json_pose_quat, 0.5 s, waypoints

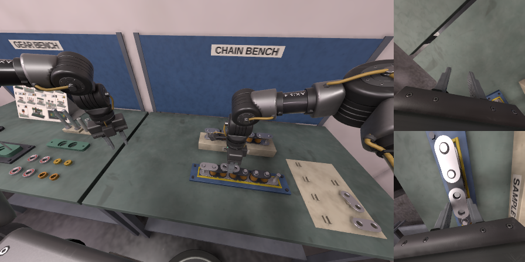R 476 -55 87, -9 -2 -100, 99 5 -9, 36. L 431 404 171, 0 0 -100, 68 -73 0, 39. Base. Camera 133 17 562, 74 15 -66, 20 -98 0
{"right": {"position": [0.476, -0.055, 0.087], "rotation": [0.024, -0.689, -0.723, 0.039], "gripper": 0.036}, "left": {"position": [0.431, 0.404, 0.171], "rotation": [0.000, 0.931, 0.365, 0.001], "gripper": 0.039}, "base": [0.000, 0.000, 0.000]}

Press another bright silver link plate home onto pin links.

{"right": {"position": [0.475, -0.055, 0.080], "rotation": [0.028, -0.692, -0.720, 0.036], "gripper": 0.001}, "left": {"position": [0.430, 0.404, 0.171]}, "base": [0.000, 0.000, 0.001]}
